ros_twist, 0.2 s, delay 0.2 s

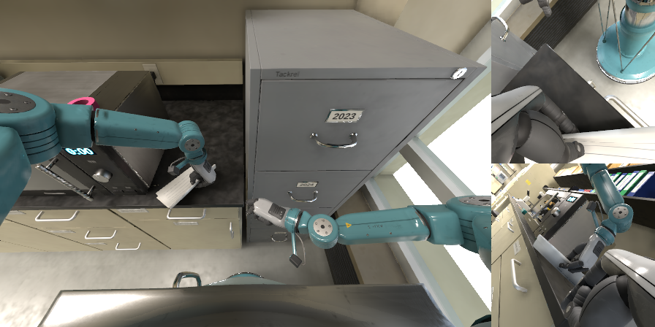R 329 -18 933, 30 48 -82, 44 69 57, 0, tips 21 44 81, 17 48 125, 6 43 75. L 438 178 935, 3 60 -80, 4 80 60, 0, tips 11 -40 123, 17 -51 124, 6 -45 62. Camera 116 -1 1450, 63 -1 -78, -2 -100 0

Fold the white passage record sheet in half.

right_twist: {linear: {x: 0.000, y: 0.000, z: 0.000}, angular: {x: 0.00, y: 0.00, z: 0.00}}
right_gripper: {position: 0.000}
right_thumb: {thumb_x: 0.000, thumb_y: 0.000, thumb_z: 0.000}
right_index: {index_x: 0.000, index_y: 0.000, index_z: 0.000}
right_middle: {middle_x: 0.000, middle_y: 0.000, middle_z: 0.000}
left_twist: {linear: {x: -0.023, y: -0.001, z: 0.000}, angular: {x: -0.04, y: 0.01, z: -0.28}}
left_gripper: {position: 0.000}
left_thumb: {thumb_x: 0.000, thumb_y: 0.000, thumb_z: 0.000}
left_index: {index_x: 0.000, index_y: 0.000, index_z: 0.000}
left_middle: {middle_x: 0.000, middle_y: 0.000, middle_z: 0.000}
